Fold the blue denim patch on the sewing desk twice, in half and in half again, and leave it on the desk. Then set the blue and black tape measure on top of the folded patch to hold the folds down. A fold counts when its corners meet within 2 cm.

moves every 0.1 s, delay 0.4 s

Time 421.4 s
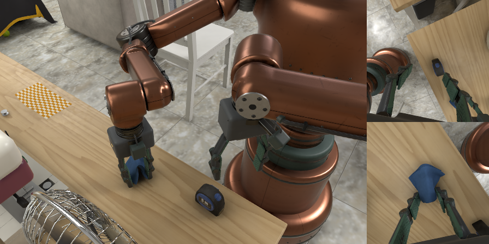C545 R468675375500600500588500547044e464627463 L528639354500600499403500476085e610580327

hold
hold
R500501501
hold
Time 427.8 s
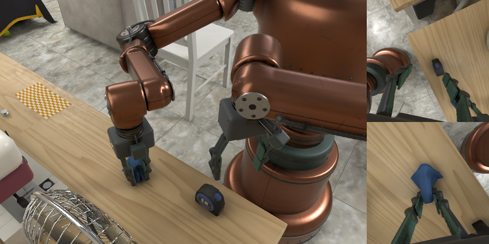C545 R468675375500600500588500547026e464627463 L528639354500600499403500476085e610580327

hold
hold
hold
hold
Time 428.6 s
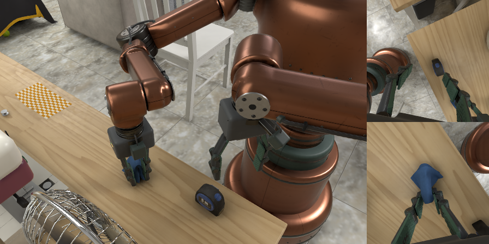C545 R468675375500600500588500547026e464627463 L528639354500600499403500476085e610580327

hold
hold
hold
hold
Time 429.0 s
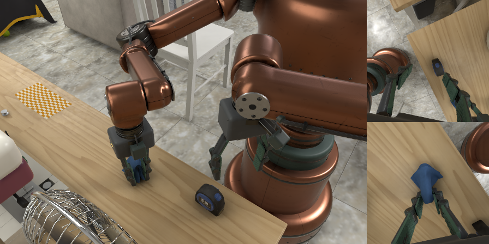C545 R468675375500600500588500547026e464627463 L528639354500600499403500476085e610580327

hold
hold
hold
hold
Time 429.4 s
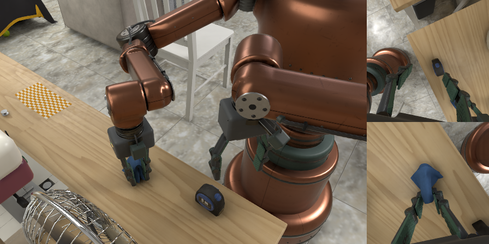C545 R468675375500600500588500547026e464627463 L528639354500600499403500476085e610580327

hold
hold
hold
hold
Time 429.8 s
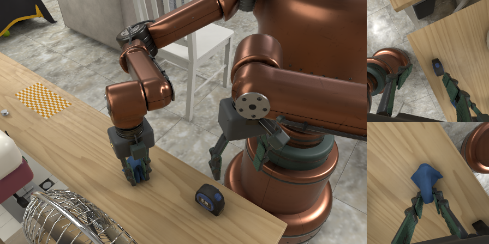C545 R468675375500600500588500547026e464627463 L528639354500600499403500476085e610580327

hold
hold
hold
hold
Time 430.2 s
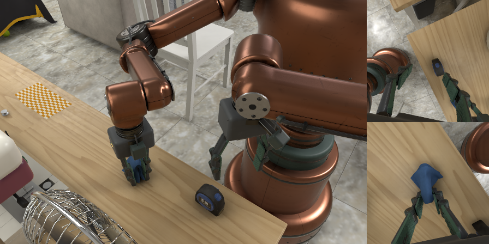C545 R468675375500600500588500547026e464627463 L528639354500600499403500476085e610580327

hold
hold
hold
hold
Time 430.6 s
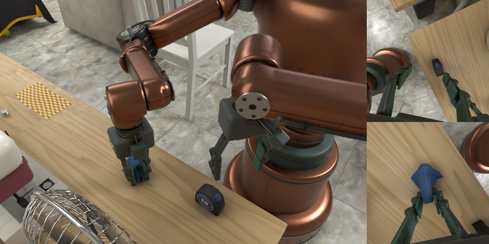C545 R468675375500600500588500547026e464627463 L528639354500600499403500476085e610580327

hold
hold
hold
hold
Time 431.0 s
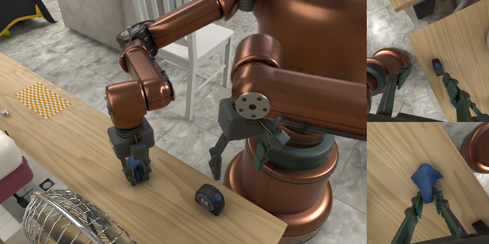C545 R468675375500600500588500547026e464627463 L528639354500600499403500476085e610580327

hold
hold
hold
hold
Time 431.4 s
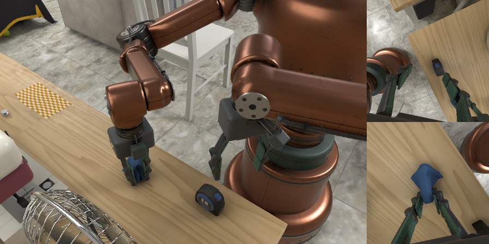C545 R468675375500600500588500547026e464627463 L528639354500600499403500476085e610580327

R500500500500500500490
hold
hold
R500499500
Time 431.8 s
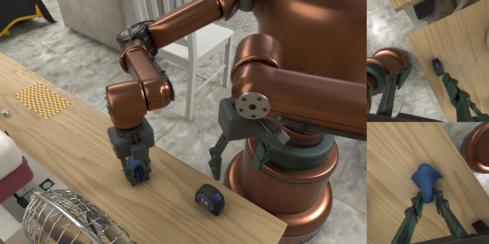C545 R468675375500600500588500547026e464627463 L528639354500600499403500476085e610580327

hold
hold
hold
hold
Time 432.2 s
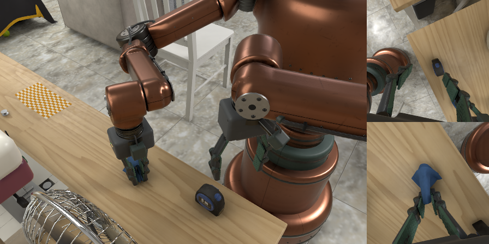C545 R468675375500600500588500547016e464627463 L528639354500600499403500476085e610580327

hold
hold
hold
hold
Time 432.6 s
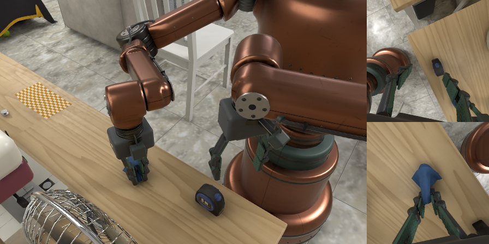C545 R468675375500600500588500547016e464627463 L528639354500600499403500476085e610580327

hold
hold
hold
hold
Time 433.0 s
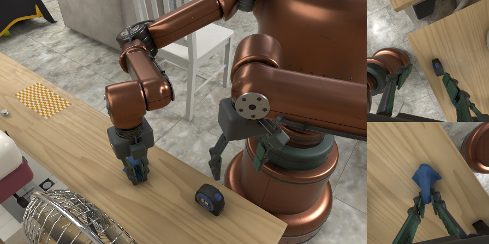C545 R468675375500600500588500547016e464627463 L528639354500600499403500476085e610580327

hold
hold
hold
hold
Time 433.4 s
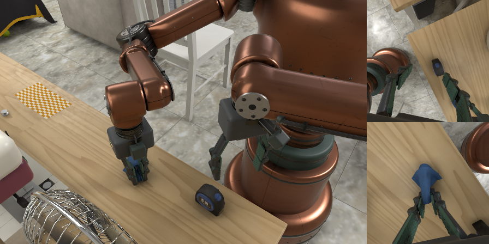C545 R468675375500600500588500547016e464627463 L528639354500600499403500476085e610580327

hold
hold
hold
hold
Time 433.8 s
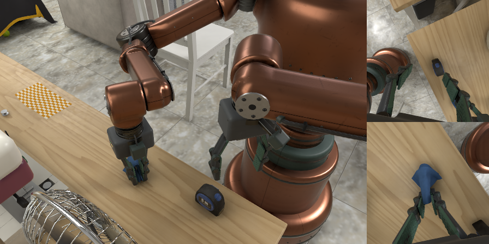C545 R468675375500600500588500547016e464627463 L528639354500600499403500476085e610580327

hold
hold
hold
hold
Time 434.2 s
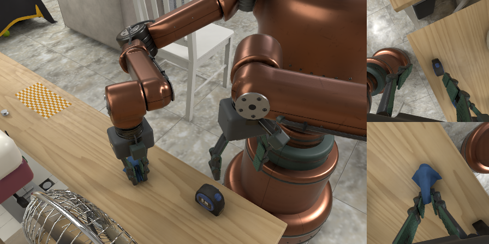C545 R468675375500600500588500547016e464627463 L528639354500600499403500476085e610580327

hold
hold
hold
hold
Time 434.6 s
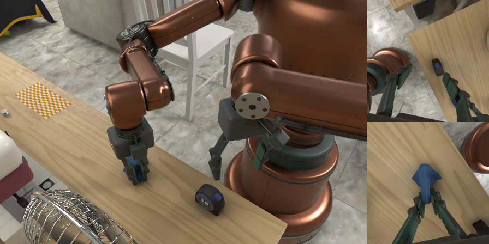C545 R468675375500600500588500547016e464627463 L528639354500600499403500476085e610580327

hold
hold
hold
hold
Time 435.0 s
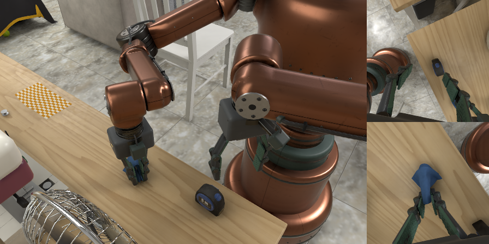C545 R468675375500600500588500547016e464627463 L528639354500600499403500476085e610580327

hold
hold
hold
hold
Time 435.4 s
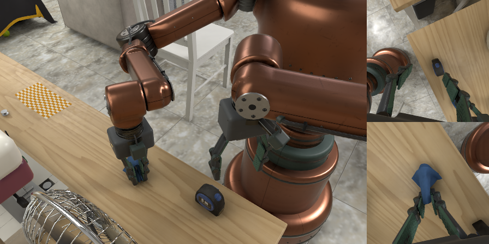C545 R468675375500600500588500547016e464627463 L528639354500600499403500476085e610580327

hold
hold
hold
hold
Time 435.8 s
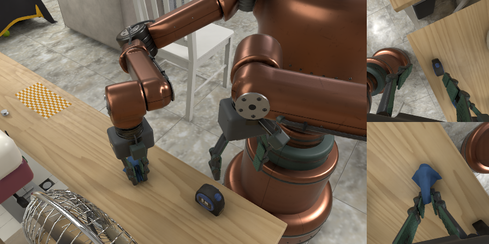C545 R468675375500600500588500547016e464627463 L528639354500600499403500476085e610580327

hold
hold
hold
hold
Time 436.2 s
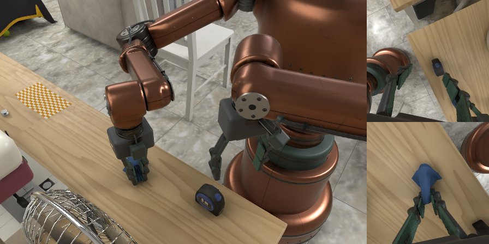C545 R468675375500600500588500547016e464627463 L528639354500600499403500476085e610580327

hold
hold
R500500501500500500492
hold
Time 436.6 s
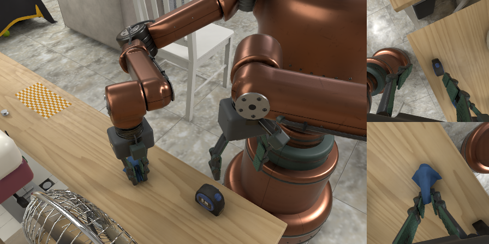C545 R468675375500600500588500547016e464627463 L528639354500600499403500476085e610580327

hold
hold
hold
hold
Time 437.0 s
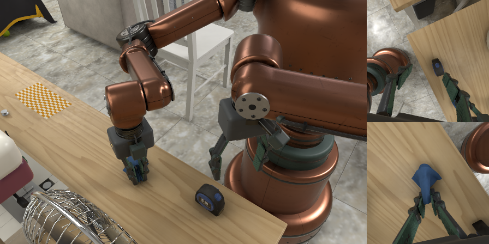C545 R468675375500600500588500547006e464627463 L528639354500600499403500476085e610580327

R501499500500500500495
hold
R501498500
R501497500
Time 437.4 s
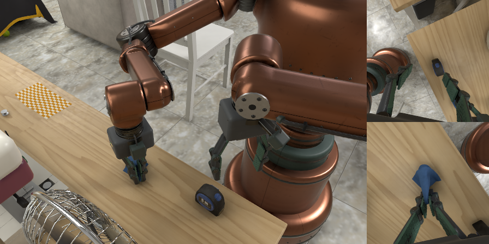C545 R468675375500600500588500547006e464627463 L528639354500600499403500476085e610580327

R501494500
R501491501500499500500
R502488501499494502500
R503488501498489503500
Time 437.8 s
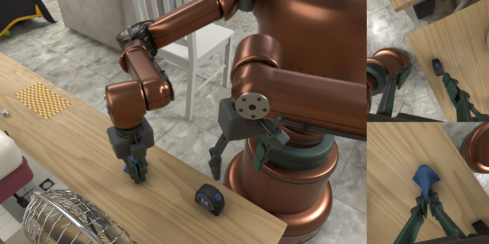C545 R468675375500600500588500547004e464627463 L528639354500600499403500476085e610580327

R505488501497485505500e496491506
R505490502496484505500
R506490502495483506500
R506492503495483506500
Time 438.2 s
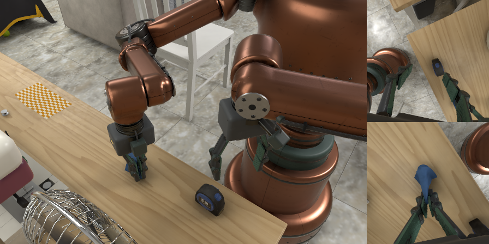C545 R469671375498600499585502552004e463626463 L528639354500600499403500476085e610580327

R507493503494482507500
R507493503493482507500
R506493503491482507500
R506493503490482506500
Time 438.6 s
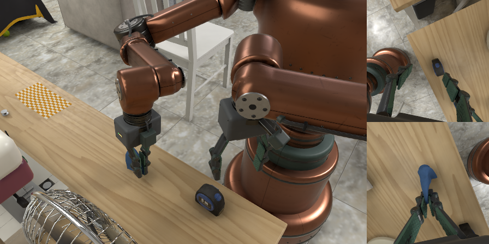C545 R471667376492599492573511568002e462624467 L528639354500600499403500476085e610580327

R506494503489482506500
R506494504489481506500
R505494504488481506500
R505496504487481505500
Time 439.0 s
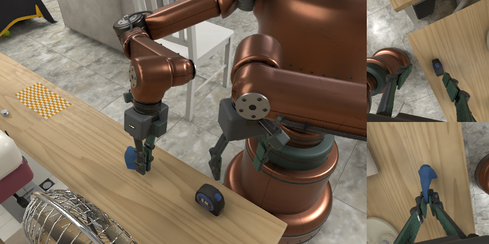C545 R473665377486597480555525580004e460624474 L528639354500600499403500476085e610580327

R505499504487482504500
R505501504486482504500e501500543
R504500504485482504500
R504501504485482503500
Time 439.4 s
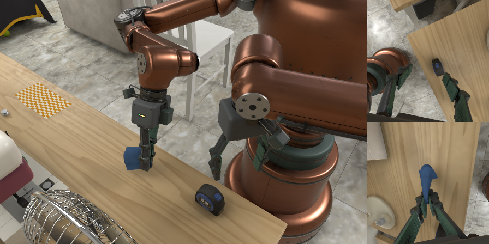C545 R475663378486592463533540586007e459624486 L528639354500600499403500476085e610580327

R504501504485482502500
R504501503484483501500
R504503503484483499500
R503503503484484499500
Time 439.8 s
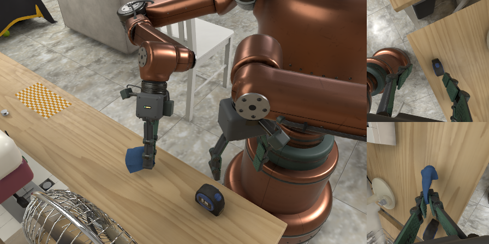C545 R476664379492583445512555582002e460624501 L528639354500600499403500476085e610580327

R503503502484484498500
R503502502484485498500
R502501502484485497500
R502501502484486496500
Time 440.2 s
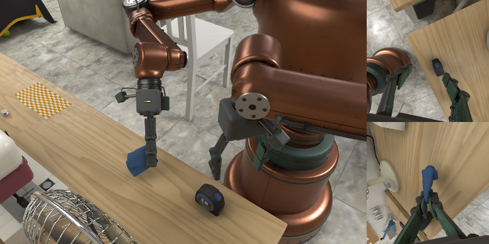C545 R478664381505572430496570571007e463624515 L528639354500600499403500476085e610580327

R501502502485487496500
R501503502485488496500
R501502501486489495500
R502501501486490495500
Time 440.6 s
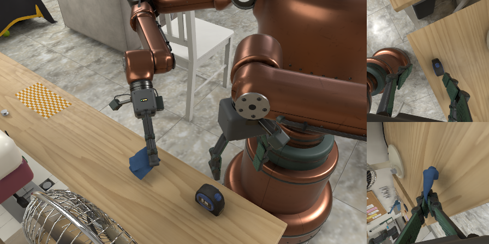C545 R479665381521557420486582555004e465620523 L528639354500600499403500476085e610580327

R504501500487491494500
R505501501488492495500e517546500
R504504501492494496500
R504508501
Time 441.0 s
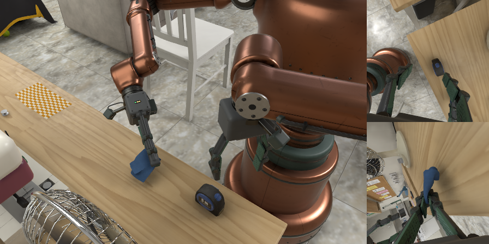C545 R478666382535540416485591538002e466622525 L528639354500600499403500476085e610580327

R504511501
R504512501
R504512502
R504511503
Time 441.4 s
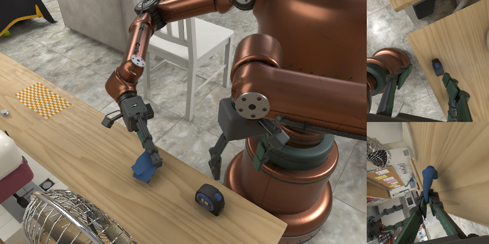C545 R480668382543529415488596526005e471635525 L528639354500600499403500476085e610580327

R503509502
R502506501
hold
R501500500499500501500
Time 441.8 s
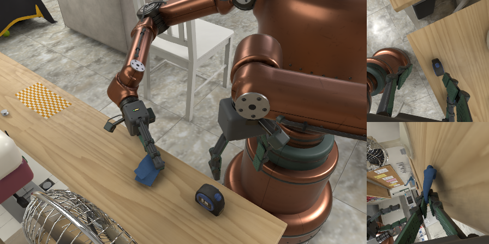C545 R481672383544529415488596526007e472638525 L528639354500600499403500476085e610580327

hold
hold
hold
hold
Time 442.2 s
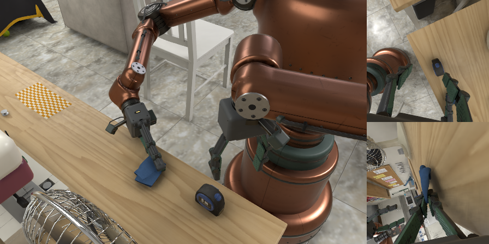C545 R481674383544529415487596526006e473639525 L528639354500600499403500476085e610580327

R500499500500500500506
hold
hold
hold
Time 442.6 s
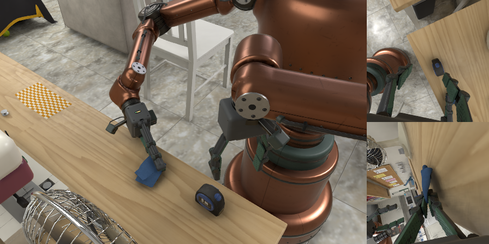C545 R481674383543529415487596525005e473639525 L528639354500600499403500476085e610580327

hold
R501499500500500500497
R501499500500500500495
R501499500500500500505
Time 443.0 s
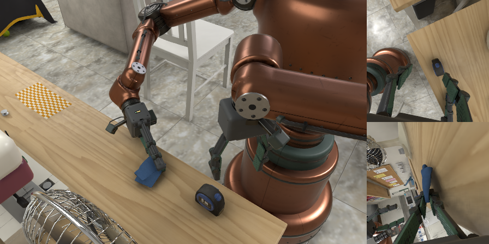C545 R481673383543529415487596525010e473639525 L528639354500600499403500476085e610580327

R500500500
hold
R500500500500500500497 L500500500500500500460
L495499504500503500460
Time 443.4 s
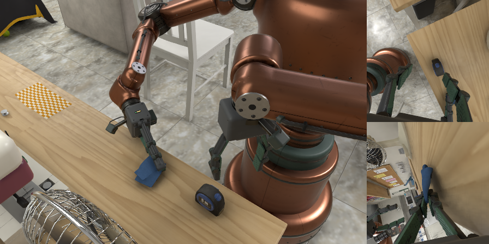C545 R482673383543529415487596525005e473639525 L528639354500600499403500476085e610580327

L486498509500507500460
L478498514500512500460
L473498516500514500460
L471500516500516500465
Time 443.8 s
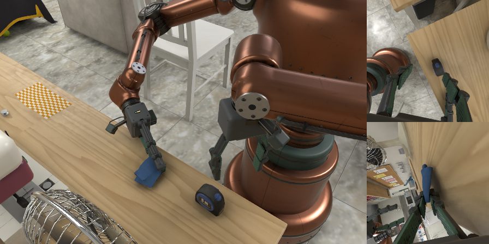C545 R481673383543529415487596525012e473639525 L528639354500600499403500476080e610580327

L469500517500517500500
L467502517500518500500
L465503518500519501500
L465504517500520501500
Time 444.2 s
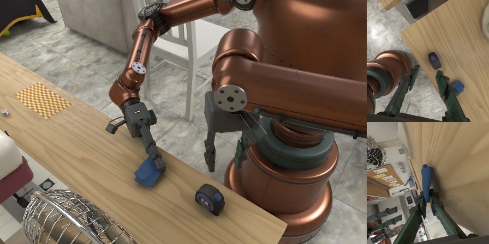C545 R481673383543529415487596526009e473639525 L519638360500600500400500492039e601580331

L466505517500521501500
L467506517500521501500
L467508517499522501500
L467510516499522501500
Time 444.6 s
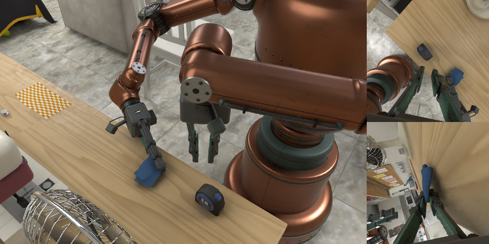C545 R481673383543529415487596526009e473639525 L508639365501600500401501512022e592581337

L468511515500522501500
L470512514500521501500
L473513513500521501500
L475513512499521501500
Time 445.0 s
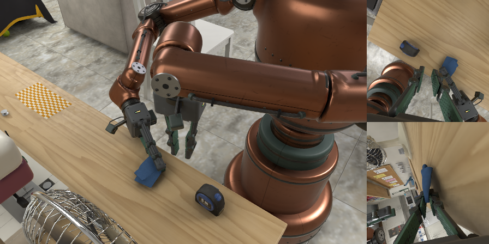C545 R481673383543529415487596526009e473639525 L496641371501600500407501537022e580582346

L476514511500520501500
L478514509500520501500
L479515508500519501500
L481514506499518501500
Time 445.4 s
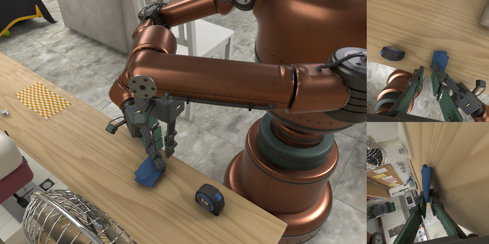C545 R481673383543529415487596526009e473639525 L485646376501600500420501560022e571584356

L483514506499516501500
L485514504500515501500
L488514503500514501500
L492511502500510501500
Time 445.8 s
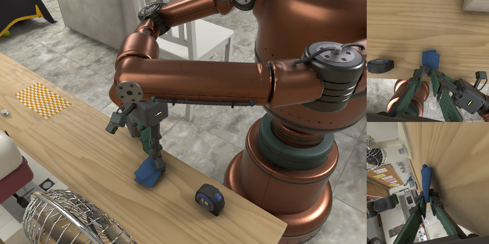C545 R481673383543529415487596526009e473639525 L477652379501600500439500580022e562588368

hold
hold
hold
L502499497500496500516
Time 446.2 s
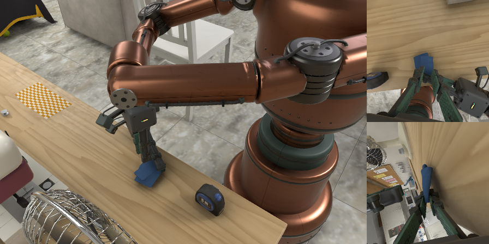C545 R481673383543529415487596526009e473639525 L472657381500600500454500589022e558591376

L503499495500491500532
L503501493500486500500
L503503492500484500540
L502506492500482500533
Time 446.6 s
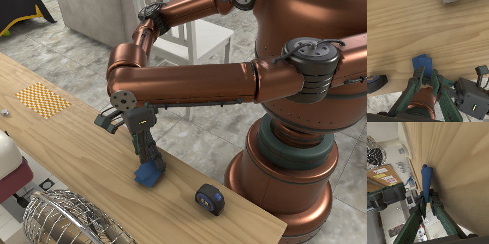C545 R481673383543529415487596525009e473639525 L471657381500600500455500589022e558591376

L502509492500482500538
L502512493500484500500
L501515494500486501500
L500516496
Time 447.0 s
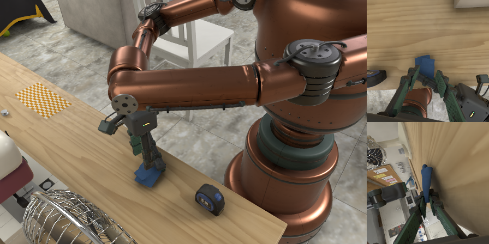C545 R481673383543529415487596525009e473639525 L472658378500600500439500579055e559592375

L500518498
L501520499500499500500
R501499500500500500505 L501521500
L500521499
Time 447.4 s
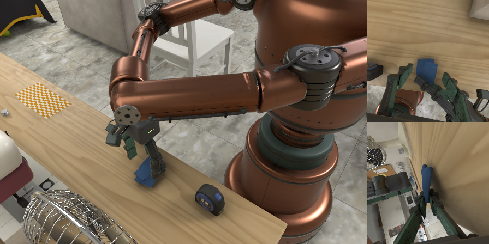C545 R481673383543529415487596525009e473639525 L472663376500600500426500567084e560594374

L500519500
R500499500 L500516500
R500498501 L500511500
hold
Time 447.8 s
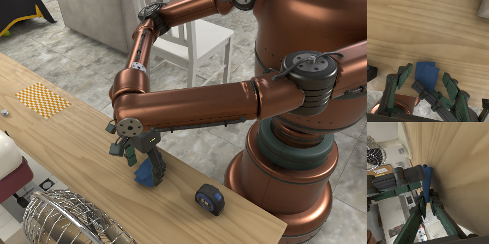C545 R481673383544529415487596526015e473639525 L472670375500600500425500566084e559598375

L501502500
hold
hold
hold
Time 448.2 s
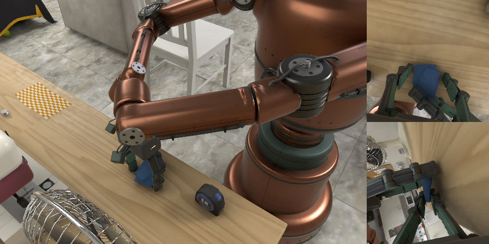C545 R481673383544529415487596525014e473639525 L472675375500600500425500566084e559601376

L501499500500500500494
hold
hold
hold
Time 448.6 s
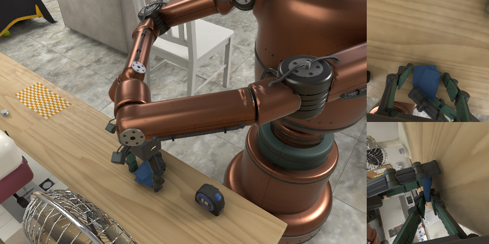C545 R481673383544529415487596525014e473639525 L472675375500600500425500566084e559601376

L501499500500500500494
hold
L501499501
hold
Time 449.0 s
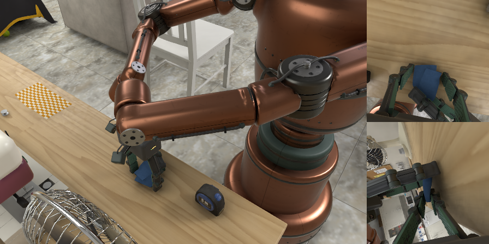C545 R481673383544529415487596525014e473639525 L472675375500600500425500566078e559601376

hold
hold
L500499499500500500494
hold
